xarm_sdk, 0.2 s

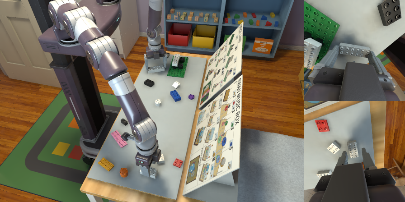R 471 -528 69, 0 -1 -100, -8 -100 1, 46. L 320 118 45, -1 0 -100, -90 -43 1, 94. Base. Camera 657 -958 873, -24 67 -70, 96 27 -6
right.set_servo_cartesian([470.8, -528.2, 68.7, 179.5, 0.0, -4.8])
right.set_gripper_position(413)
left.set_servo_cartesian([319.5, 118.2, 44.8, 179.7, 0.5, -64.7])
left.set_gripper_position(850)
base.move(0.0, 0.0, 0.0)

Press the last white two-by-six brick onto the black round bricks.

right.set_servo_cartesian([470.7, -528.2, 68.7, 179.6, 0.0, -4.9])
left.set_servo_cartesian([319.4, 117.8, 44.7, 179.7, 0.4, -64.7])
base.move(-0.1, -0.1, 0.0)
